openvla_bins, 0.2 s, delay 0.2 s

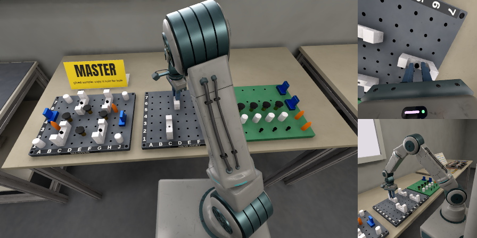R -12 -112 794, 0 58 82, -45 -73 52, 19. Base. Head -1 54. Camera 645, 0 -58 -81

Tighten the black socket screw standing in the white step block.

128 128 128 127 154 164 0 128 128 128 128 128
